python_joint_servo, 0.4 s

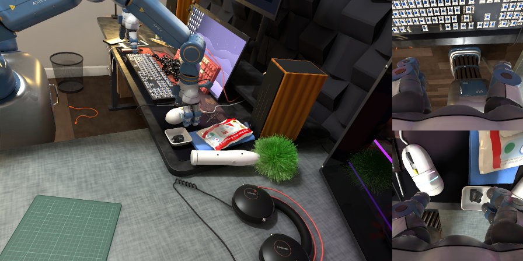R joints -14 59 -52 72 30 57 60, 580 -312 88, 4 3 -100, -3 -100 -3, 90, tips 0 -57 116, 15 56 118, -16 55 117. L joints -22 36 -11 95 -16 55 114, 494 85 176, 0 0 -100, 0 -100 0, 115, tips 0 72 116, 15 -71 117, -15 -71 117. Torso joints 100. Camera 215 -976 583, 43 67 -60, 89 -43 16
right.servo_j([-0.236, 1.022, -0.899, 1.255, 0.521, 1.000, 1.041])
right.gripper.move(0.090)
right.move_thumb(0.000, -0.057, 0.116)
right.move_index(0.015, 0.056, 0.118)
right.move_middle(-0.016, 0.055, 0.117)
left.servo_j([-0.391, 0.632, -0.183, 1.656, -0.283, 0.966, 1.982])
left.gripper.move(0.115)
left.move_thumb(0.000, 0.072, 0.116)
left.move_index(0.015, -0.071, 0.117)
left.move_middle(-0.015, -0.071, 0.117)
torso.move(0.100)

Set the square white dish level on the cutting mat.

right.servo_j([-0.180, 0.979, -0.902, 1.348, 0.488, 0.947, 0.925])
right.gripper.move(0.091)
right.move_thumb(0.000, -0.058, 0.116)
right.move_index(0.015, 0.057, 0.118)
right.move_middle(-0.016, 0.056, 0.117)
left.servo_j([-0.392, 0.631, -0.184, 1.657, -0.283, 0.966, 1.983])
